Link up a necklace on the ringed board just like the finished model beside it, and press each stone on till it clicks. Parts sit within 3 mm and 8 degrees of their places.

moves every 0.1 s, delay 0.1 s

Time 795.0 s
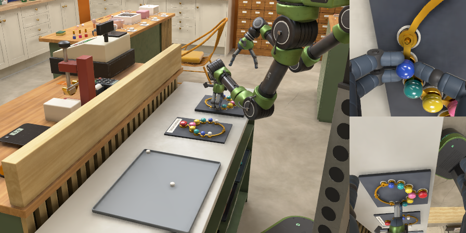C524 R597652779492597475595500468126t500425646i512574647m488574647e658630716 L556690709496600493543508590009t500513628i512487630m488488630e588652621

Lt500502500i500498500m500498500
Lt500503500i500497500m500497500
Li500497500m500497500
Lm500497500
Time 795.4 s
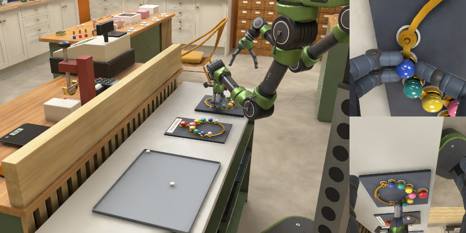C524 R597652779492597475595500468126t500425646i512574647m488574647e658630716 L556690709496600493543508590013t500516629i512485629m488486629e588652621

Li500498500
Li500498501m500498501
L500498499m500498501
L500496499
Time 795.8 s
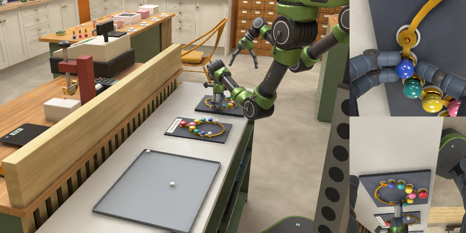C524 R597652779492597475595500468126t500425646i512574647m488574647e658630716 L556690709496600493543508590016t500517629i512484629m488484629e588652621

L499492499501500499500
L499489499502500499500t500501499
L500487498503500499500t500501500
L500488498503500499500
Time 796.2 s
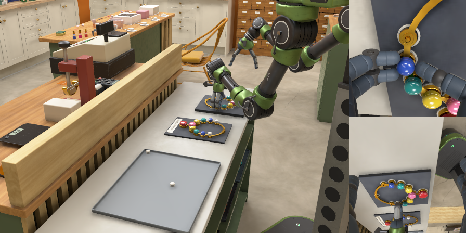C524 R597652779492597475595500468126t500425646i512574647m488574647e658630716 L555687709497600495543506590018t500518628i512483630m488483630e588652621

L500491497503500499500t500501501m500499501
L500493498502500499500i500499501
hold
hold
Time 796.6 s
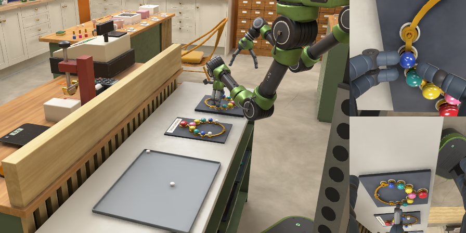C524 R597652779492597475595500468126t500425646i512574647m488574647e658630716 L556684708498600498543503590019t500519629i512482630m488482630e588652620

hold
L500499499t500495500i500505500m500505500
hold
Lt500495500i500505500m500505500
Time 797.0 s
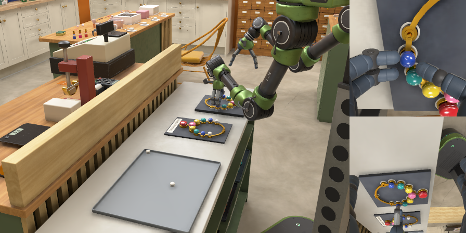C524 R597652779492597475595500468126t500425646i512574647m488574647e658630716 L555684708498600497543503590013t500516629i512485631m488485631e588652620

Lt500495500i500505500m500505500
Lt500495500i500505500m500505500
Lt500495500i500505500m500505500
Lt500495500i500505500m500505500
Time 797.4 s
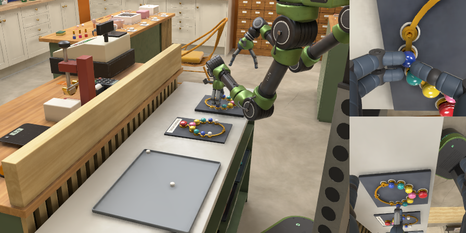C524 R597652779492597475595500468126t500425646i512574647m488574647e658630716 L555684708498600498543503590002t500510629i512490631m488490631e588652620

Lt500495500i500505500m500505500
Lt500499500i500501500m500501500
Lt500497498i500503498m500503498
Lt500495497i500504498m500504498
Lt500493496i500506497m500505497
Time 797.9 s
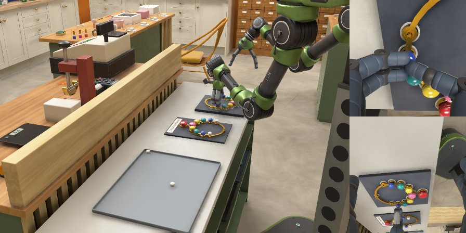C524 R597652779492597475595500468126t500425646i512574647m488574647e658630716 L555684708498600498543503590000t500506629i512494630m488494630e588652620

hold
Lm500504498
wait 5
L500500500
L500501500
L500502500
L500503499
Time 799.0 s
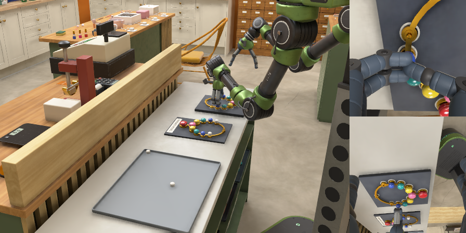C524 R597652779492597475595500468126t500425646i512574647m488574647e658630716 L555684709498600498543503590000t500503628i512496629m488496629e588652620

hold
L500502499
L500503499
L501503499
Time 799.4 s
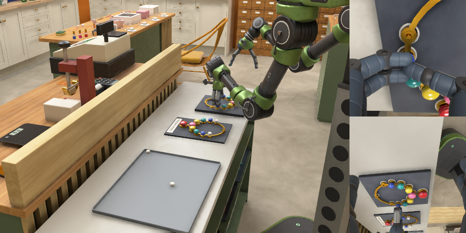C524 R597652779492597475595500468126t500425646i512574647m488574647e658630716 L555685709498600498543503590000t500503627i512496629m488496629e588652620

L501504498
L501504498
hold
L500505498
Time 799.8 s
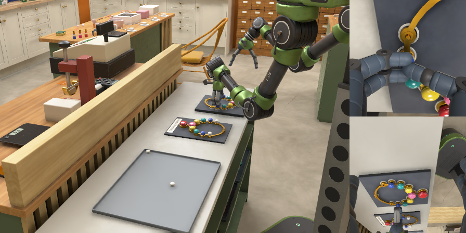C524 R597652779492597475595500468126t500425646i512574647m488574647e658630716 L555686709498600498543503590000t500502626i512496629m488496629e588652620

hold
L500505498
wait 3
L500502498
L500499497
L500494497
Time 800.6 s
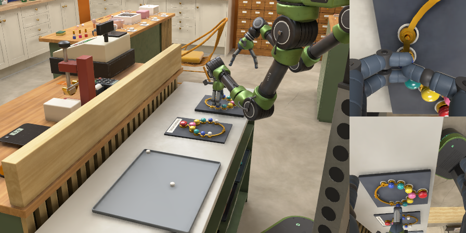C524 R597652779492597475595500468126t500425646i512574647m488574647e658630716 L555686709498600498543503590000t500502626i512496629m488496629e588652620

L501490497
L501487498t500501500i500499500m500499500
L501486499t500510502i500491501m500492501
L500488500t500515502i500486501m500487501
